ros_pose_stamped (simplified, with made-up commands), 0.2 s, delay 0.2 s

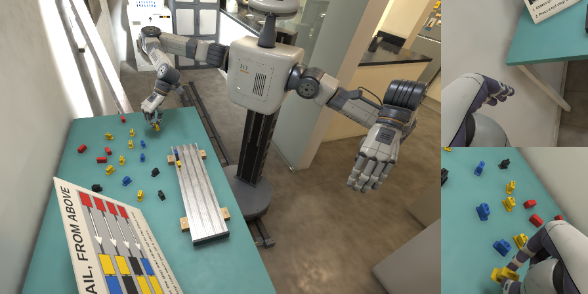R 443 -292 85, 0 0 -100, 98 -19 0, 1, tips 15 34 124, 16 56 126, 7 44 66, -10 40 58, -21 39 53. L 407 463 241, 0 0 -100, -100 0 0, 96, tips 15 12 123, 21 -106 124, 4 -106 125, -13 -107 122, -28 -104 102. Base. Camera 973 347 663, -66 -37 -66, -54 84 7
right_pose: {position: {x: 0.4428, y: -0.2919, z: 0.0849}, orientation: {x: -0.773, y: -0.635, z: -0.001, w: 0.001}}
right_gripper: {position: 0.0006}
right_thumb: {thumb_x: 0.0150, thumb_y: 0.0344, thumb_z: 0.1242}
right_index: {index_x: 0.0160, index_y: 0.0561, index_z: 0.1255}
right_middle: {middle_x: 0.0066, middle_y: 0.0440, middle_z: 0.0657}
right_ring: {ring_x: -0.0096, ring_y: 0.0403, ring_z: 0.0579}
right_little: {little_x: -0.0212, little_y: 0.0394, little_z: 0.0530}
left_pose: {position: {x: 0.4067, y: 0.4628, z: 0.2406}, orientation: {x: -0.707, y: 0.707, z: 0.001, w: 0.001}}
left_gripper: {position: 0.0960}
left_thumb: {thumb_x: 0.0150, thumb_y: 0.0120, thumb_z: 0.1231}
left_index: {index_x: 0.0211, index_y: -0.1057, index_z: 0.1242}
left_middle: {middle_x: 0.0040, middle_y: -0.1062, middle_z: 0.1253}
left_ring: {ring_x: -0.0125, ring_y: -0.1069, ring_z: 0.1215}
left_little: {little_x: -0.0281, little_y: -0.1044, little_z: 0.1022}
base: {forward: 0.0000, left: 0.0000, turn_left: 0.000}

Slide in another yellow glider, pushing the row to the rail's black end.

right_pose: {position: {x: 0.4395, y: -0.2102, z: 0.0755}, orientation: {x: -0.893, y: -0.449, z: -0.003, w: 0.000}}
right_gripper: {position: 0.0001}
right_thumb: {thumb_x: 0.0168, thumb_y: 0.0476, thumb_z: 0.1201}
right_index: {index_x: 0.0181, index_y: 0.0429, index_z: 0.1206}
right_middle: {middle_x: 0.0066, middle_y: 0.0450, middle_z: 0.0631}
right_ring: {ring_x: -0.0098, ring_y: 0.0407, ring_z: 0.0573}
right_little: {little_x: -0.0212, little_y: 0.0404, little_z: 0.0516}
left_pose: {position: {x: 0.4068, y: 0.4631, z: 0.2404}, orientation: {x: -0.707, y: 0.707, z: 0.000, w: 0.000}}
base: {forward: 0.0001, left: 0.0001, turn_left: 0.000}
